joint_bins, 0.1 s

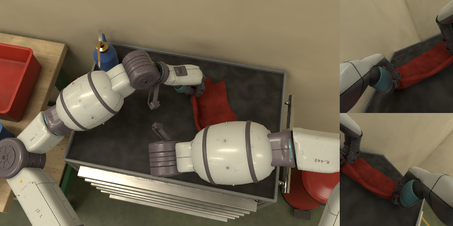R joints 161 10 -105 121 -79 114 -20, 552 26 43, 10 -18 -98, 49 -84 21, 0, tips 21 47 154, 30 63 155, 6 59 153. L joints 117 54 -65 108 97 -61 -8, 742 125 43, 9 -17 -98, -49 85 -20, 0, tips 22 -58 150, 35 -69 155, 5 -65 153. Torso joints 280. Camera 270 101 1030, 36 8 -93, 20 -98 -1

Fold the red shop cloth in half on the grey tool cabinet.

129 132 128 128 127 129 124 0 128 128 128 128 128 128 128 128 128 130 124 128 125 128 126 129 0 128 128 128 128 128 128 128 128 128 128
